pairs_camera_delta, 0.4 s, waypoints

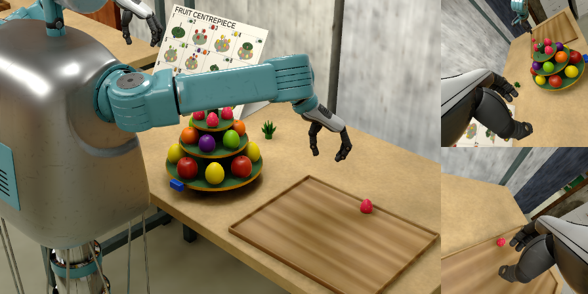R 268 14 1696, 1 86 50, 95 15 -27, 41, tips 15 19 124, 21 75 125, 4 75 125. L -225 -301 1924, 2 86 51, -98 -8 18, 55, tips 15 -12 124, 21 -81 125, 4 -82 125. Base. Camera 1897, -2 -86 -51

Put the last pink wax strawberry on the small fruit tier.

R: position x=+97 y=+72 z=+0 rotation rx=+0.3 ry=+6.7 rz=+3.4 grip=+1 thumb thumb_x=+0 thumb_y=+0 thumb_z=+0 index index_x=+0 index_y=-1 index_z=+0 middle middle_x=+0 middle_y=-1 middle_z=+0 | L: position x=+0 y=+1 z=+0 grip=+1 thumb thumb_x=-1 thumb_y=+0 thumb_z=+0 index index_x=+0 index_y=+0 index_z=+0 middle middle_x=+0 middle_y=+1 middle_z=+0 | base forward=+0 left=+0 turn_left=+0.0
